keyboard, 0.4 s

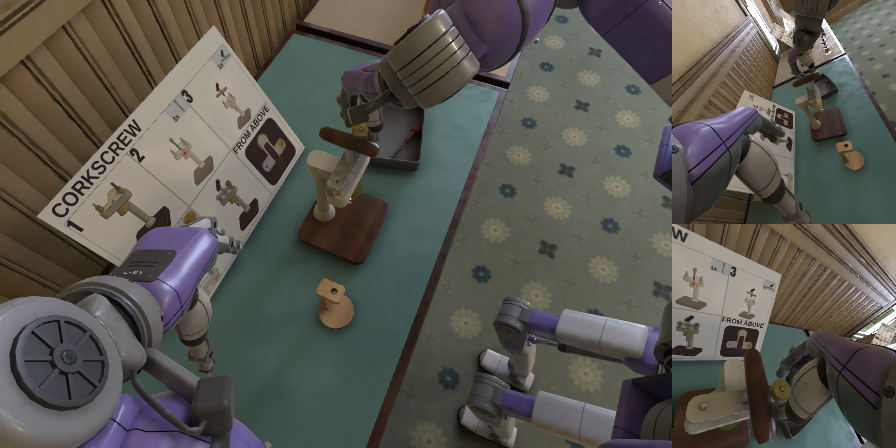R 25 463 410, -1 100 0, -45 -1 89, 33, tips 15 23 124, 24 71 125, 6 71 125, -10 40 64. L -130 374 117, 0 100 0, -3 0 -100, 96, tips 15 12 123, 24 -105 124, 6 -106 125, -10 -40 66. Camera 702, -3 88 47, 100 3 0

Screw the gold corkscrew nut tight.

R> q28 l1 ring 0 0 1
